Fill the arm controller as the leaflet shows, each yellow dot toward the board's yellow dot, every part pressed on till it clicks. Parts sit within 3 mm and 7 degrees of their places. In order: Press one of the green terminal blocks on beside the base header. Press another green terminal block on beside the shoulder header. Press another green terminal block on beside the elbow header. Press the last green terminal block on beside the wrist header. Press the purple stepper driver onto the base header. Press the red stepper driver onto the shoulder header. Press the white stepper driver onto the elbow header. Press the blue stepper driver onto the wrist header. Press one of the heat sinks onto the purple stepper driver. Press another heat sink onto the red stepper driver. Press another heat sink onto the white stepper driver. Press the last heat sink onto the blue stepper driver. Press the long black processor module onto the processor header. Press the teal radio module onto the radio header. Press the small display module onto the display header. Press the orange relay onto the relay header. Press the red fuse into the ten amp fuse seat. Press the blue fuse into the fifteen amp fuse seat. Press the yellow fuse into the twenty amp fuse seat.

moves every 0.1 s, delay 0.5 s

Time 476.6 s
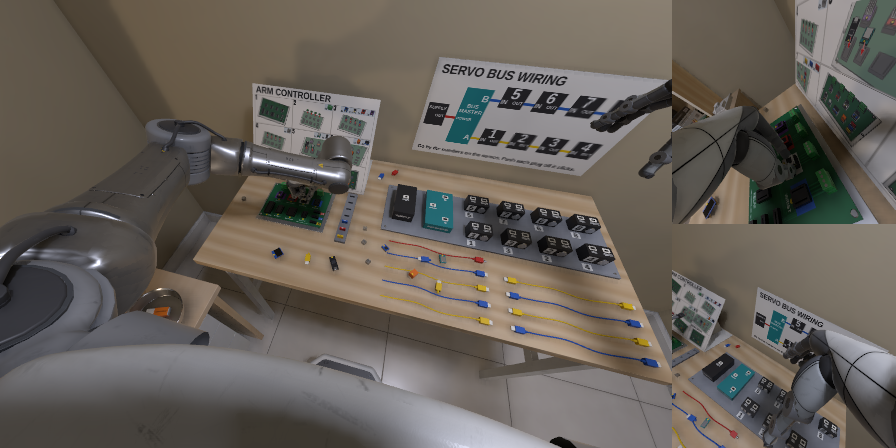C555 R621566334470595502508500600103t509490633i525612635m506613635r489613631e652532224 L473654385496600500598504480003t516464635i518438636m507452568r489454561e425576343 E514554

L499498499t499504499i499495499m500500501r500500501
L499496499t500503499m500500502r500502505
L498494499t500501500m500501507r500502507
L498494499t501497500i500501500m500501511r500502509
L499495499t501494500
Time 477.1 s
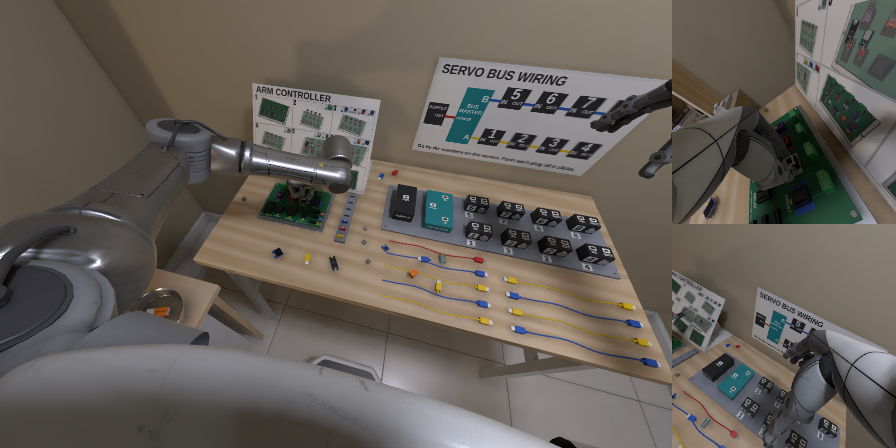C555 R621566334470595502508500600103t509490633i525612635m506613635r489613631e652532224 L473654385496600500598504480006t516466635i518435636m507452568r489454561e425576343 E514554

Lt501494500i500503501r500500503
Lt501495500i500503500
Lt501496500i500505500
L499501499t500496500i500506500
L499504499t500496500
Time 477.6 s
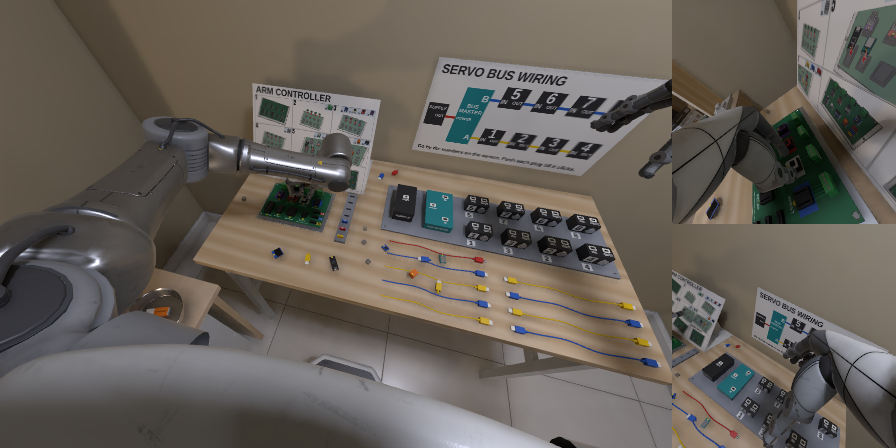C555 R621566334470595502508500600103t509490633i525612635m506613635r489613631e652532224 L473652385496600500598504480008t516467634i517432635m507453577r489457570e424575343 E514554

L499505499t501496500i501505500
L499504499t501496500i501506500
L499503499t500499500i500504500
Lt501494498i501508497m500500499r500500499
Lt501492497i502509496m500500497r500500497
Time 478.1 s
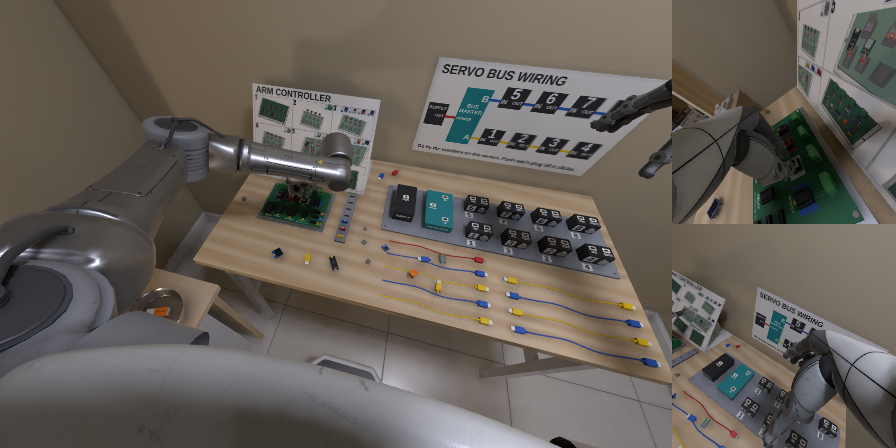C555 R621566334470595502508500600103t509490633i525612635m506613635r489613631e652532224 L473652385496600500598504480000t517459634i517438636m507453580r489457571e425575343 E514554

Lt501491498i502509497m500500496r500500497
Lt501491497i502510497r500500497
Lt501490497i501511496m500500497r500500497
L498501499t501490497m500500497
L499494499t500496498i501505498m500500499r500500499
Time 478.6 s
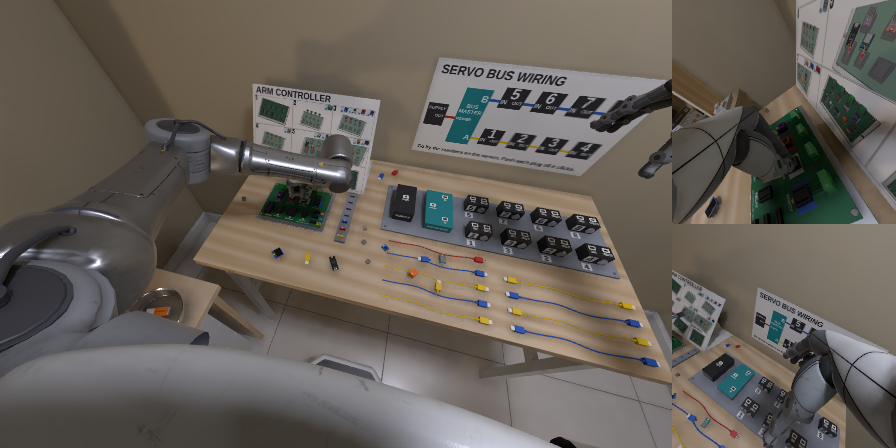C555 R621566334470595502508500600103t509490633i525612635m506613635r489613631e652532224 L473653386496600500598504480000t517456634i518442636m507453579r489457571e425576344 E514554

L500485498t499507500i500494500m500500504r500500503
L504480496500504500500t498514500i499487500m500500506r500500505
L508481492500509501500t497514500i498487500r500500505
L515486487500514501500
L521490484500518500500e505492503
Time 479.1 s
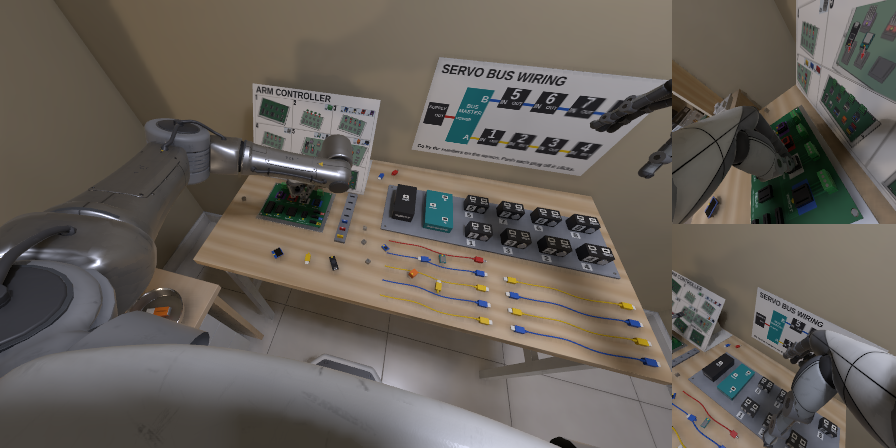C555 R621566334470595502508500600103t509490633i525612635m506613635r489613631e652532224 L473653385496600500598504480000t518455634i518443636m507453574r489457566e425576343 E514554

L526494481499522500500e507494503
L528498480499526500500e508495503
L528501479500529500500e506497502
L526501480500530499500e504495502
L525502480499531499500
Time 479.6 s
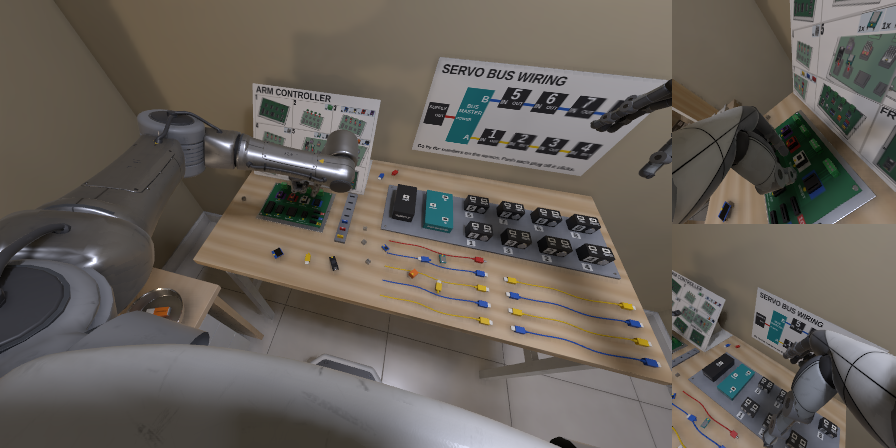C555 R621566334470595502508500600103t509490633i525612635m506613635r489613631e652532224 L478645382495600501594505466012t515469634i516430635m507452580r489457571e424572344 E514554

L524502481499531499500
L523502481500531499500
L522501482500531499500e500494501
L522501482500531499500e499490502
L522500483499531499500
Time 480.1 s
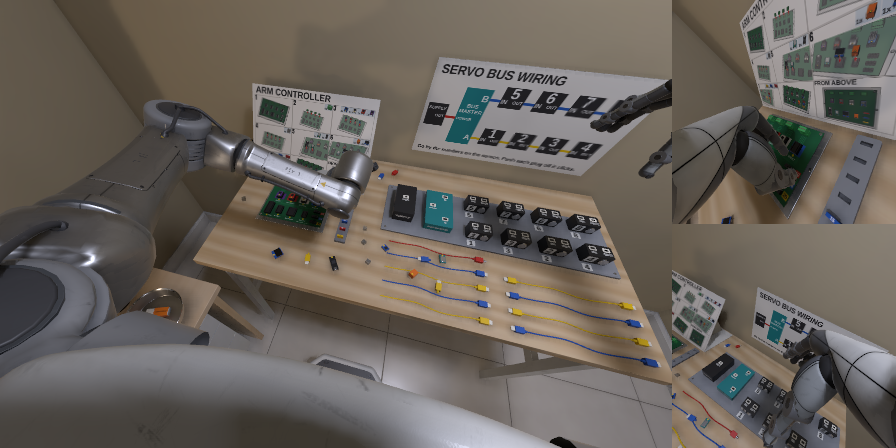C555 R621566334470595502508500600103t509490633i525612635m506613635r489613631e652532224 L492645372496600502567505426013t515470634i516429635m507452580r489457572e427569345 E514554

L522501483499531499500
L522501484499531499500
L522502484499531499500e499493501
L523501483500530498500e500494501
L525501481500530498500e502493502
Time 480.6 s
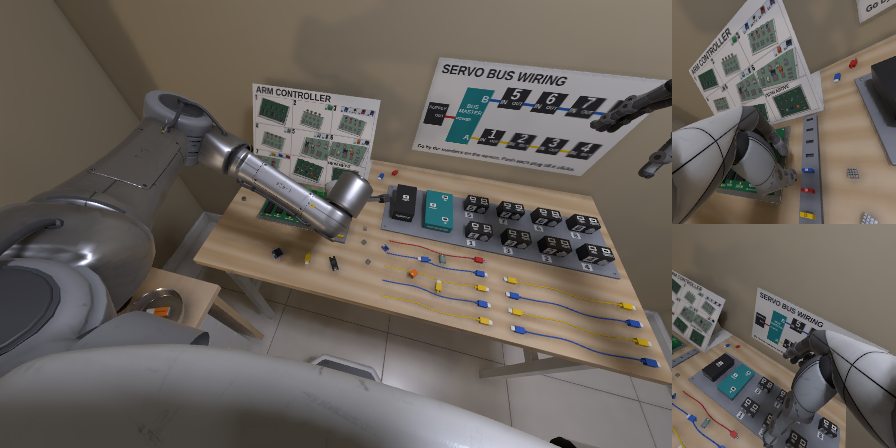C555 R621566334470595502508500600103t509490633i525612635m506613635r489613631e652532224 L505646362497600504518504402013t515470634i516429635m507452580r489457572e427566346 E514554

L526502480499530499500
L527502480499529499500
L527501480499526499500
L525501482499522499500e514498502
L522501484499517499500e515498502
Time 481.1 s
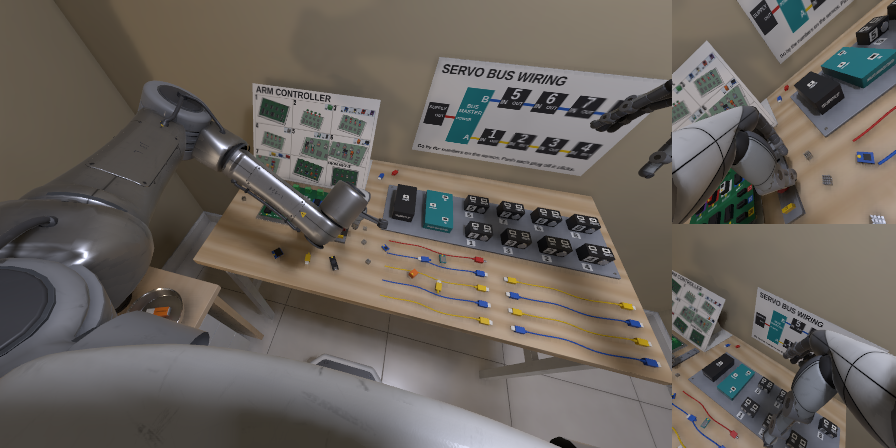C555 R621566334470595502508500600103t509490633i525612635m506613635r489613631e652532224 L517647354499600504464504407013t515470634i516429635m507452580r489457572e427563347 E514554

L518501487499512499500e514497502
L513500490500507499500
L507499494500504499500
hold
hold
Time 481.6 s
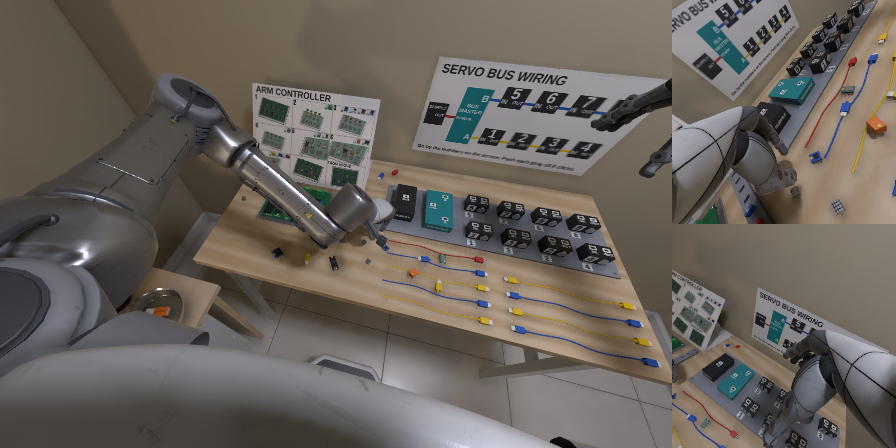C555 R621566334470595502508500600103t509490633i525612635m506613635r489613631e652532224 L531648344501600503427502432013t515470634i516429635m507452580r489457572e433561348 E514554

hold
L499499499
hold
hold
hold
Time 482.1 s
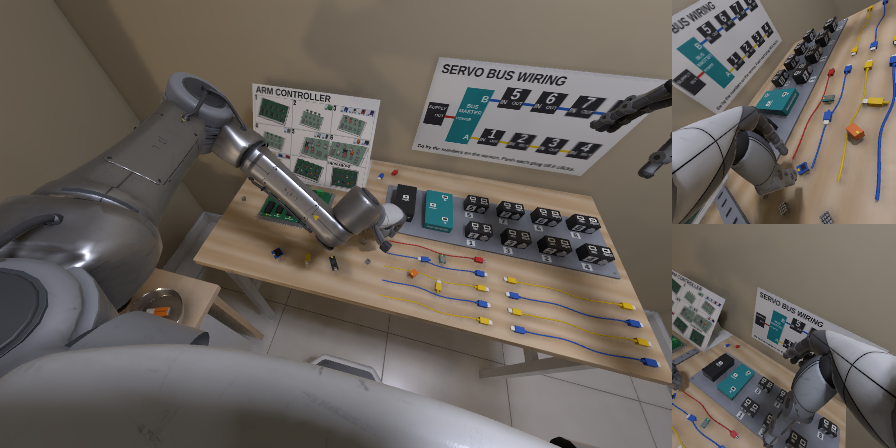C555 R621566334470595502508500600103t509490633i525612635m506613635r489613631e652532224 L536649340502600503420503440013t515470634i516429635m507452580r489457572e437561348 E514554

L499501499
L500507498
L501514497
L501520497500500499500
L501521497
L500519497
L499514498t500499500i500502500
L499508499t501495500i501505500
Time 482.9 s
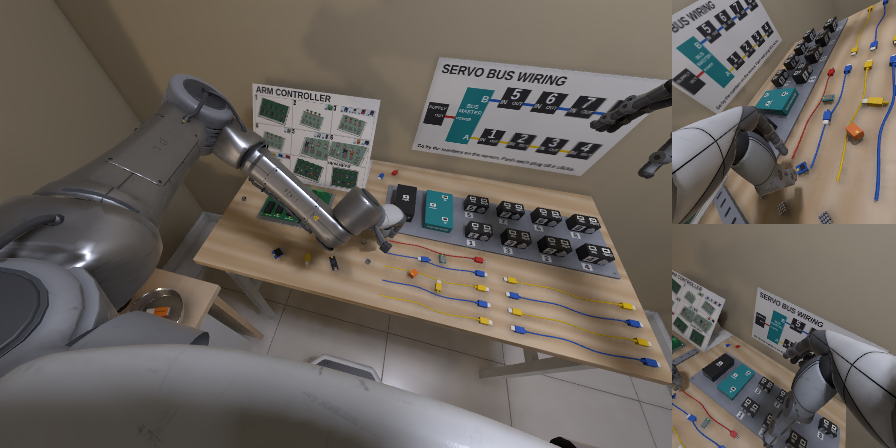C555 R621566334470595502508500600103t509490633i525612635m506613635r489613631e652532224 L536650340502600502420503440013t515470634i516429635m507452580r489457572e438562348 E514554

L499504499t501496500
L499503499t501496500i501505500
L499502500t501495500i500505500
L500501500i500505500
Lt501494500i500505500
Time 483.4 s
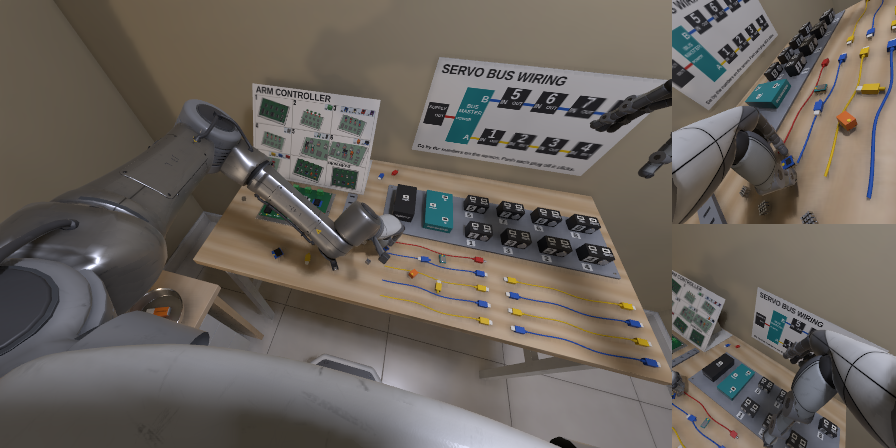C555 R621566334470595502508500600103t509490633i525612635m506613635r489613631e652532224 L537659339503600502420503440013t515470634i516430635m507452580r489457572e438571346 E514554

L499501499t501493500i501505500
Lt501495499i501503499
Lt501491497i501507497m500500498r500500498
Lt501487495i501511495m500500496r500500497
L499498500t501487496r500500497
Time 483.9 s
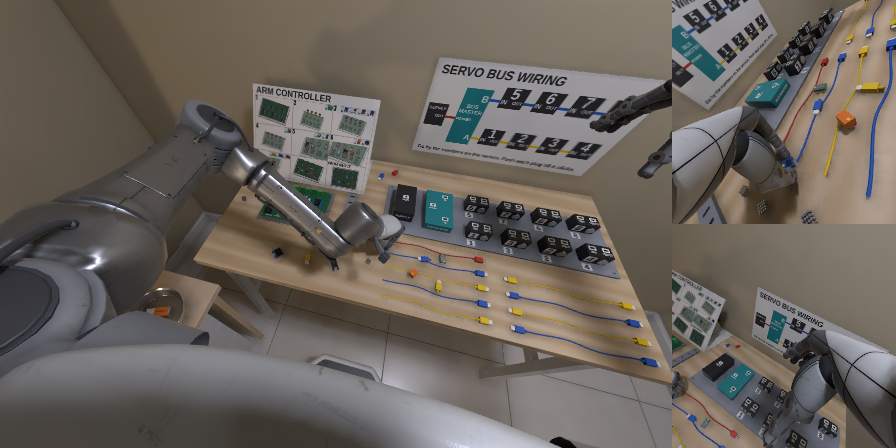C555 R621566334470595502508500600103t509490633i525612635m506613635r489613631e652533224 L537659339502600502420503440007t515468635i517438636m507453580r489457572e438571347 E514554

L499490500t501487496i502511496m500500497r500500497
L498482500500499500500t501487497m500500497r500500497
L498477499500496500500t501487497m500500497r500500497
L497475500500493500500t501487497m500500497r500500497
L492476503500488500500t501488496m500500497r500499497e499485503
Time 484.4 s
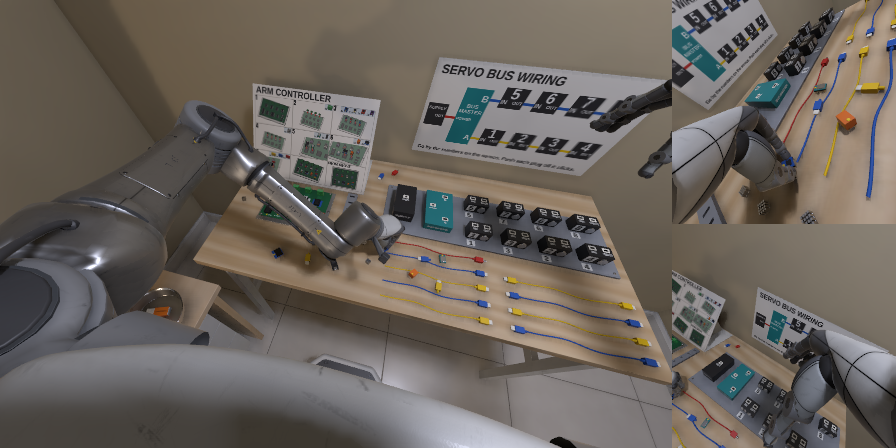C555 R621566334470595502508500600103t509490633i525612635m506613635r489613631e652532224 L537659339502600502420503440004t516467634i517440635m507452578r489457570e438571347 E514554

L486478508500483500500t501488496m500500497r500499497e496487502
L479484514500478500500t501488496m500500497r500499497e493494500
L474490518500475500500t501488497m500500497r500499498e490499499
L472494520500472500500e491502499
L472496521500469501500t501488497m500499499r500498499e495504499
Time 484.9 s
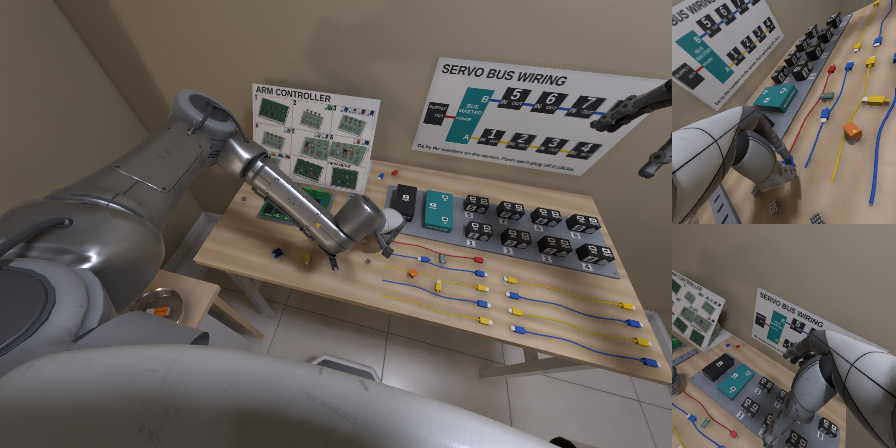C555 R621566334470595502508500600103t509490633i525612635m506613635r489613631e652532224 L536651339502600502424503436004t516466634i518439635m507452573r489457565e437566347 E514554

L473498521500468501500e499508498
L474500520500468501500e501509498
L475501519500468501500e502508499
L476500519501469501500e504508499
L476501518501469501500e504509499
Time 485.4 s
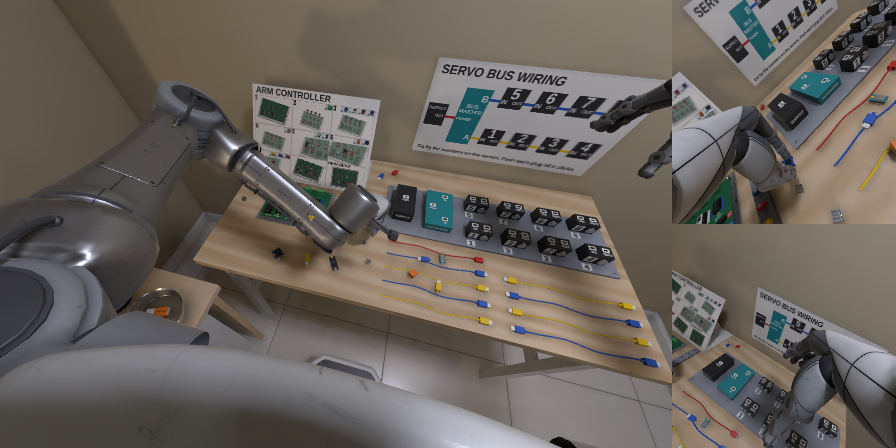C555 R621566334470595502508500600103t509490633i525612635m506613635r489613631e652532224 L526644347502600502454503411004t516466634i518440635m507452568r489455561e432563348 E514554

L475501518500468501500e504508499
L475501518500468501500
L475500519500468501500
L474500519500468501500
L474500520500468501500
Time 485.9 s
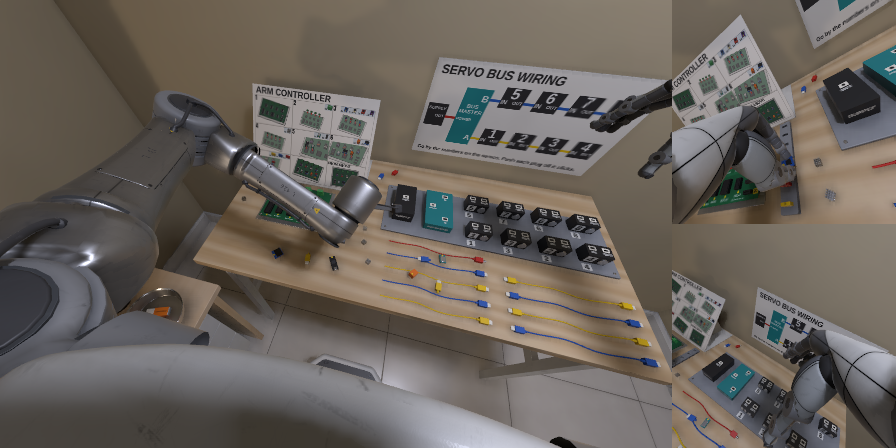C555 R621566334470595502508500600103t509490633i525612635m506613635r489613631e652532224 L514643357501600502508502400004t516466634i518439635m507451568r489453560e431567347 E514554

L472500521500469501500e503505499
L472500521500469501500e502501500
L471501521500471501500e502494502
L473504520500474501500e502494502
L476508518501478500500e501500500
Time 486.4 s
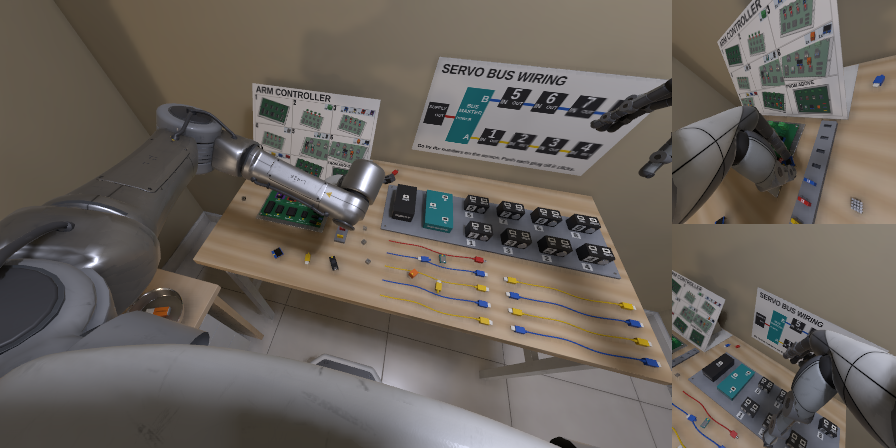C555 R621566334470595502508500600103t509490633i525612635m506613635r489613631e652532224 L502644367499600502559502419004t516466634i518439635m507451568r489453560e431572346 E514554

L480512513501482500500e501507498
L487515508500487500500e505510498
L495514503500492500500
L498510500
hold
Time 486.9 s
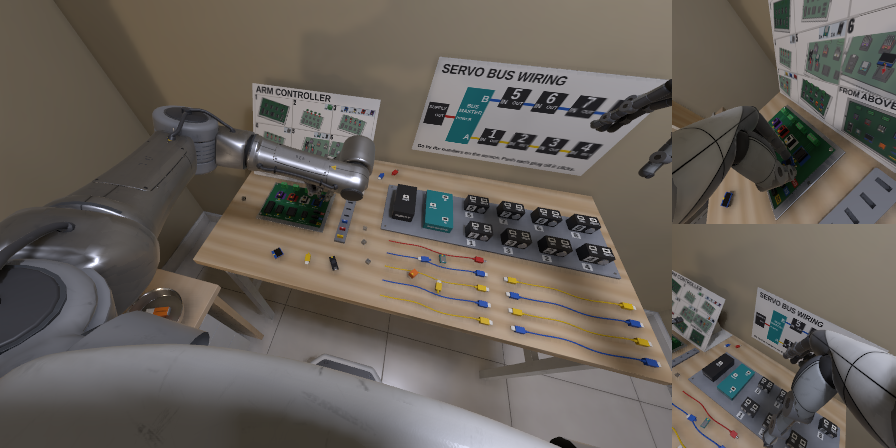C555 R621566334470595502508500600103t509490633i525612635m506613635r489613631e652532224 L488645378498600500591502460004t516466634i518439635m507451568r489453560e430571346 E514554

hold
hold
L499499499
hold
hold
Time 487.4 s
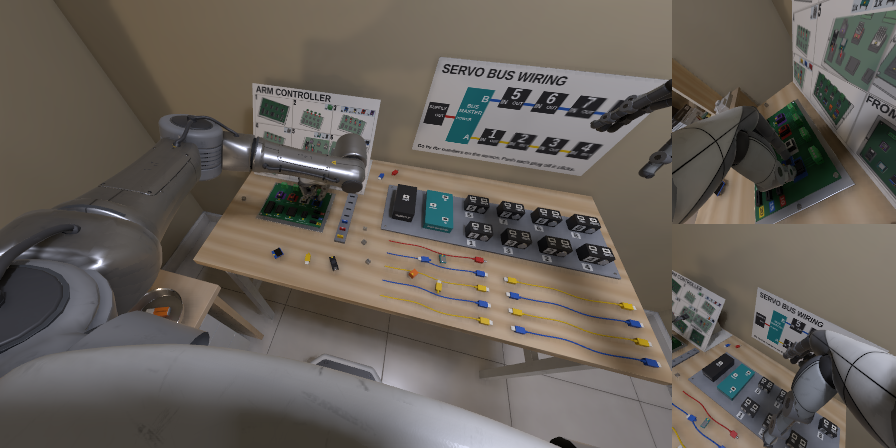C555 R621566334470595502508500600103t509490633i525612635m506613635r489613631e652532224 L483651382498600500598502479004t516466634i518439635m507451568r489453560e431575344 E514554

L500499500500499501500
L501500500
L502501500500499502500
L500502500
L500503500
L499503499
hold
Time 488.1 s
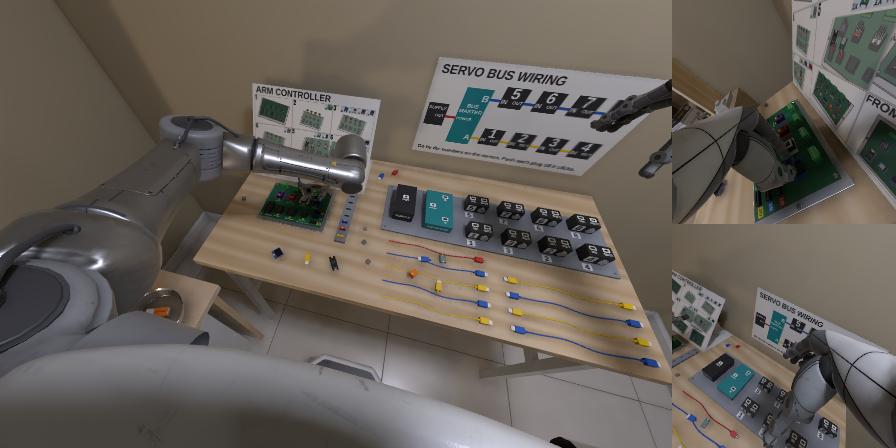C555 R621566334470595502508500600103t509490633i525612635m506613635r489613631e652532224 L483652382497600500598503480004t516466634i518439635m507451568r489453560e432575345 E514554

L499500499
L499501499
hold
L499501499
L499501499
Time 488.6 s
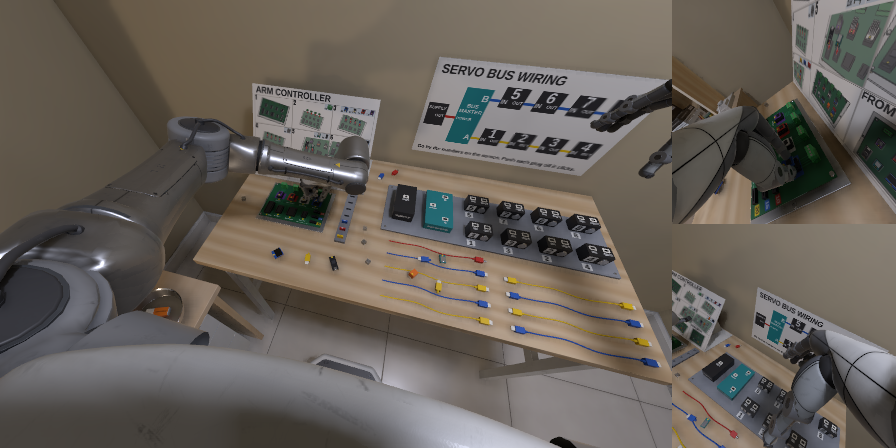C555 R621566334470595502508500600103t509490633i525612635m506613635r489613631e652532224 L483653383495600500598505481004t516466634i518439635m507451568r489453560e434576345 E514554

hold
hold
hold
L498500500
hold
